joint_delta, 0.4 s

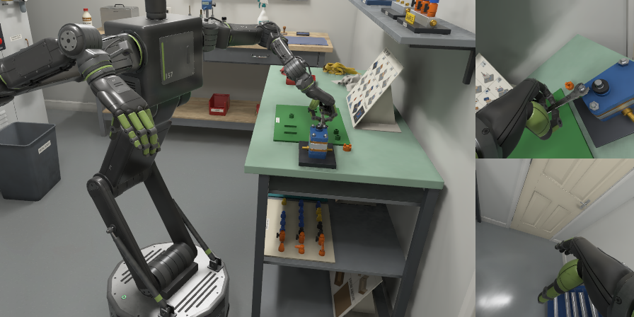R joints 112 106 -86 123 -93 79 -163, 341 -450 1137, 1 -1 -100, 100 0 1, 96, tips 15 -12 123, 21 106 124, 4 106 125, -13 107 122, -28 104 102. L joints 77 74 -95 118 36 -66 83, 472 367 947, 7 3 -100, -91 -41 -7, 1, tips 17 -34 106, 18 -57 108, 6 -43 66, -10 -40 60, -20 -38 54. Torso joints 475. Base. Camera 930 -1008 1489, -46 77 -44, 85 52 2

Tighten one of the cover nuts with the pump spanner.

L501508501483514548445499t501495497i501507496m500500500r500500500l500499500 B500500500
